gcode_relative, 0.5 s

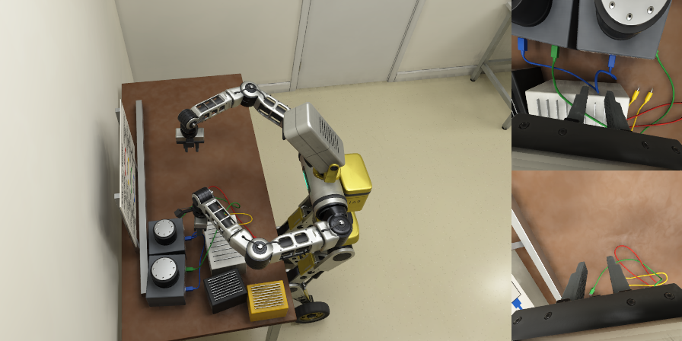R 528 -283 241, 0 -10 -100, -100 8 0, 33. L 529 58 160, 12 7 -99, -10 -99 -8, 27. Base. Camera 508 894 1704, -13 -57 -81, -99 16 5

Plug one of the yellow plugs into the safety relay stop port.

T1 G91 G1 X-0.5 Y-15.3 Z-6.9 A-1.2 B-0.2 C18.9 S32.9
T2 G91 G1 X-18.6 Y-61.6 Z1.7 A1.7 B0.3 C-0.3 S31.0
